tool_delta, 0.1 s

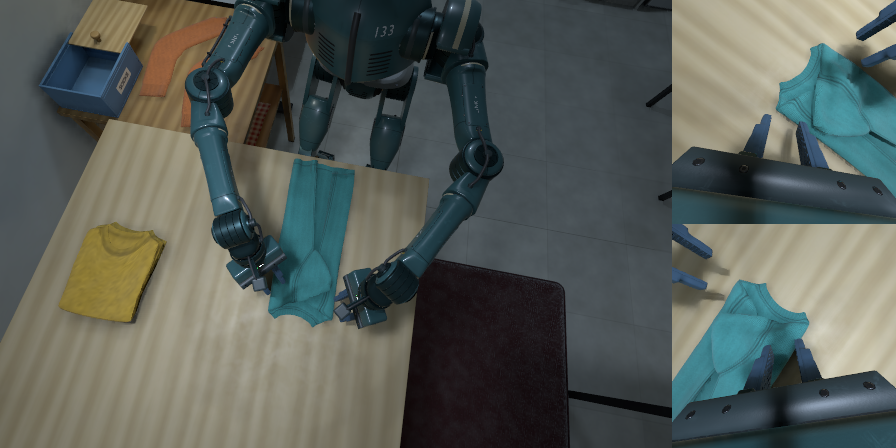R -113 814 140, 25 91 -32, -79 0 -61, 31. L 46 815 86, -42 90 -12, -28 0 96, 36. Base. Camera 884, 4 94 33, 100 -4 0

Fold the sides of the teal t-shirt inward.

R509477502499497502500 L486491489500500501500 B500500500
